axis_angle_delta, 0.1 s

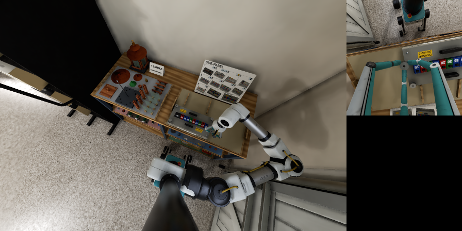R 386 -178 137, 1 0 -100, 68 74 0, 21, tips 0 -16 198, 14 9 199, -15 9 199. Base. Camera 89 12 989, 35 14 -93, 36 -93 -1

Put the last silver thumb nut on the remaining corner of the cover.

position: -1.9 1.5 -2.1; rotation: 0.01 0.00 1.00 6.8; gripper: 0.6; thumb: 0.0 1.4 -0.5; index: -2.0 -1.1 -0.8; middle: 2.0 -1.1 -0.7
base: 0.0 0.0 0.0
